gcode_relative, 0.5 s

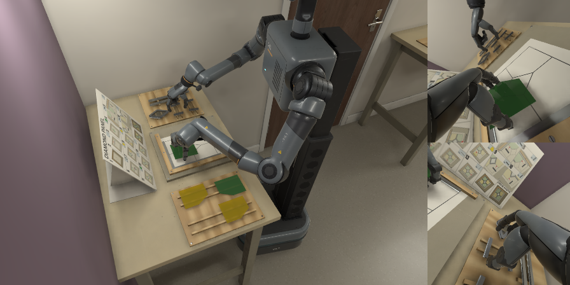R 504 -255 54, 1 0 -100, 100 8 1, 41, tips 17 7 123, 27 85 125, 6 44 75, -13 40 67. L 516 20 35, 11 0 -99, -20 98 -2, 83, tips 17 2 124, 28 -97 124, 6 -98 124, -14 -43 56. Base. Camera 538 942 1061, -12 -67 -73, -98 18 0

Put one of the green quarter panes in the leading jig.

T2 G91 G1 X0.4 Y-0.4 Z-7.1 A0.0 B0.0 C0.0 S68.2
T2 M100 (thumb) -0.7 5.0 0.0
T2 M100 (index) 0.4 -1.7 -0.6
T2 M100 (middle) 0.0 -1.5 -0.1
